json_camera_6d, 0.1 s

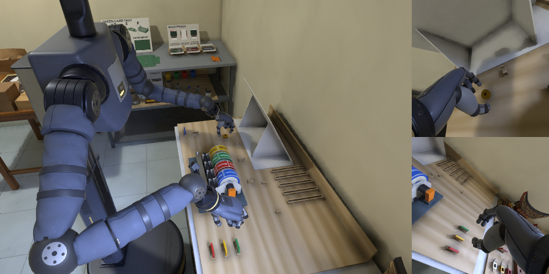R 67 259 807, 1 79 62, 98 -12 14, 36, tips 15 21 124, 23 72 125, 6 73 125, -10 40 66, -22 39 60. L 103 -23 1393, 0 79 62, -92 24 -30, 32, tips 15 -14 125, 15 -78 126, 6 -44 75, -10 -40 66, -22 -39 60. Base. Camera 891, -1 -79 -62
{"right": {"position": [0.067, 0.259, 0.807], "rotation": [-0.183, -0.608, 0.773, 0.983, -0.119, 0.139], "gripper": 0.036, "thumb": [0.015, 0.021, 0.124], "index": [0.023, 0.072, 0.125], "middle": [0.006, 0.073, 0.125], "ring": [-0.010, 0.040, 0.066], "little": [-0.022, 0.039, 0.060]}, "left": {"position": [0.103, -0.023, 1.393], "rotation": [0.387, 0.569, -0.726, -0.922, 0.241, -0.303], "gripper": 0.032, "thumb": [0.015, -0.014, 0.125], "index": [0.015, -0.078, 0.126], "middle": [0.006, -0.044, 0.075], "ring": [-0.010, -0.040, 0.066], "little": [-0.022, -0.039, 0.060]}, "base": [0.000, 0.000, 0.000]}

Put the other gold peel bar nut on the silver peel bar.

{"right": {"position": [0.067, 0.259, 0.807], "rotation": [-0.183, -0.608, 0.773, 0.983, -0.118, 0.139], "gripper": 0.036, "thumb": [0.015, 0.021, 0.124], "index": [0.023, 0.072, 0.125], "middle": [0.007, 0.073, 0.125], "ring": [-0.010, 0.040, 0.066], "little": [-0.021, 0.039, 0.060]}, "left": {"position": [0.103, -0.018, 1.397], "rotation": [0.387, 0.568, -0.726, -0.922, 0.241, -0.303], "gripper": 0.028, "thumb": [0.015, -0.017, 0.124], "index": [0.015, -0.075, 0.125], "middle": [0.006, -0.044, 0.075], "ring": [-0.010, -0.040, 0.066], "little": [-0.021, -0.039, 0.060]}, "base": [0.000, 0.000, 0.000]}
